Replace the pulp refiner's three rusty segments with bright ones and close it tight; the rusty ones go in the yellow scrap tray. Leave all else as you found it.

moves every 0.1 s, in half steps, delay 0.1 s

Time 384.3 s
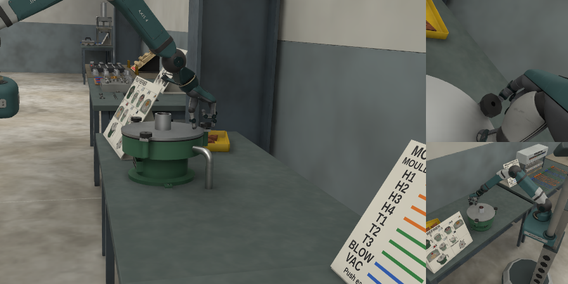C514 R495577642500600500589500546029t516518624i515582626m506543574e412465596

R558502539500500500500i499495500
R516502556500494500500i499500500
R477498556500490500500i500502500
R465496563501488497500
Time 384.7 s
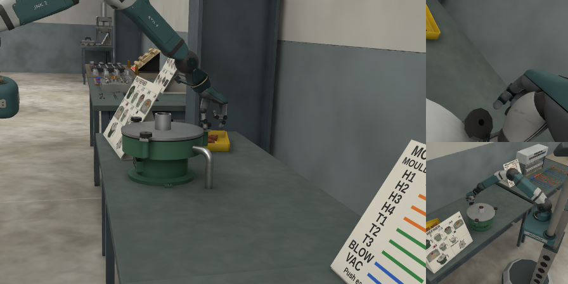C514 R502578648499600500588501548030t507514624i515574626m506543574e416472598

R456498547501492497500t512507501
R438498505502496499500t512514500
R445498459500502500500t504507500
R485498439500508500500
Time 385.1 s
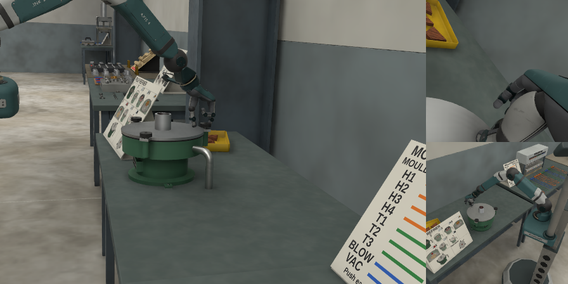C514 R491578654500600500585500552026t517519624i515576626m506543574e412469601

R523500439498510501500t498499500
R539506435499512503500
R547504450501512502500t498498500i499491499
R562498495i499489499
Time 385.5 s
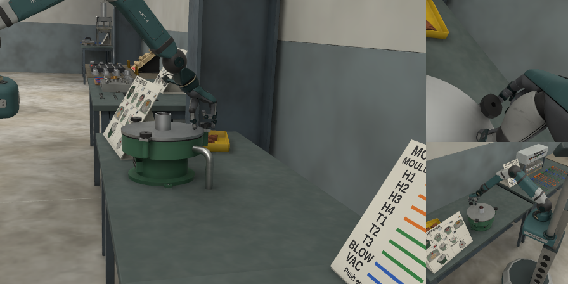C514 R495578642500600500589500546028t516519624i515580626m506543574e413465596

R552496540500498500500i500497500
R515498559498492501500i499500500
R478496558500490500500i500502500
R464496561501488497500t506504500i500501500
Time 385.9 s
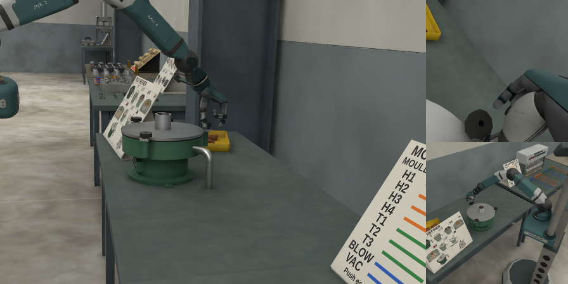C514 R502577649499600499588501548032t507512624i515575625m506543574e416472598

R453496544501490497500t511510500
R436498502t509514500
R445500459501502502500t503506500
R486498441500508500500t499500500
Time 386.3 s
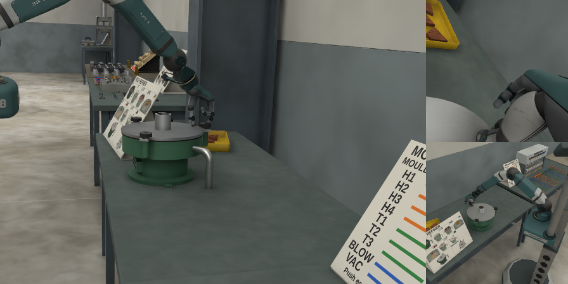C514 R491577654500600500585500553025t517519624i515576625m506543574e412468601

R522504442500512500500
R538506438498512501500t498498500
R552506446499512503500
R567504485i498488499
